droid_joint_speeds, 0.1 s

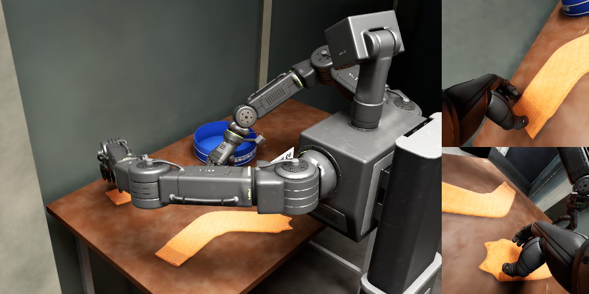R joints 100 24 -123 95 125 -28 -41, 483 10 45, 0 0 -100, 5 100 0, 44, tips 12 11 104, 18 68 105, 3 68 105, -10 68 102, -23 70 92. L joints 84 42 -101 65 93 -38 -2, 672 258 47, 0 0 -100, -91 41 0, 44, tips 12 -11 104, 18 -68 105, 3 -68 105, -10 -68 102, -23 -70 92. Torso joints 669. Base. Camera -434 938 952, 60 -60 -52, -70 -71 1

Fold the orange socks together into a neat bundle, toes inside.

[-0.13, -0.04, -0.11, -0.07, 0.05, 0.14, -0.14, 0.45, 0.000, 0.000, 0.000, 0.000, 0.000, 0.000, 0.000, 0.000, 0.000, 0.000, 0.000, 0.000, 0.000, 0.000, 0.000, -0.06, -0.09, -0.18, -0.10, 0.10, 0.21, -0.04, 0.45, 0.000, 0.000, 0.000, 0.000, 0.000, 0.000, 0.000, 0.000, 0.000, 0.000, 0.000, 0.000, 0.000, 0.000, 0.000, 0.007, 0.000, 0.000, 0.00]
